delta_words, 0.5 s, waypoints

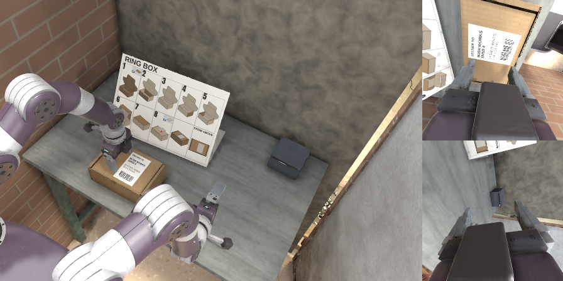R 101 1003 542, 38 42 82, 18 -91 38, 94. L -207 1063 717, 3 100 4, -47 5 -88, 77. Base. Camera 2056, 7 79 60, 100 -9 0

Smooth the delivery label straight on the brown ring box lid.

R away 1 L left 66 up 24 away 8 tipnear 2 tipright 3 open 4 B500500500
